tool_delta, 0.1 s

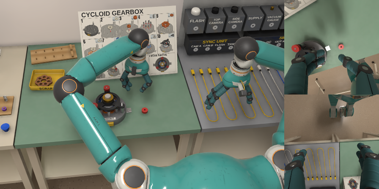R 333 876 817, 0 100 0, -99 0 -13, 126, tips 0 -75 146, 12 74 147, -12 74 147. L 10 954 955, -2 100 1, 95 2 -30, 35, tips 0 26 145, 12 -26 147, -12 -26 147. Base. Camera 1081, 3 72 69, 100 -4 0

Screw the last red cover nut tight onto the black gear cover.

R500500500 L499530515499500447501t500500500i500500500m500500500 B500500500
